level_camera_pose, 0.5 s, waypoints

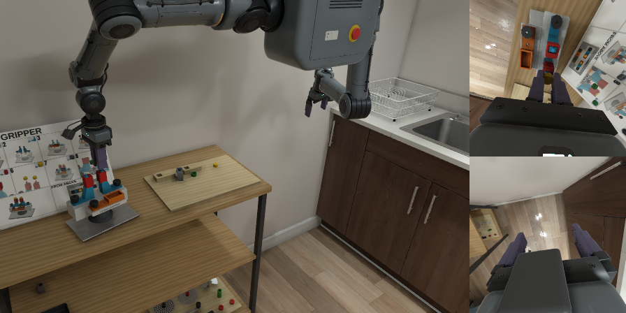R 423 611 1676, 3 95 31, 82 -21 54, 94. L -402 571 1001, 0 100 0, -72 0 69, 19. Base. Camera 775, 2 47 88, 100 -4 0
R606653669503595531582479554094 L399643500500600500428500569019 B500500500

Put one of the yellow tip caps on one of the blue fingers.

L400646501500600500428500569000
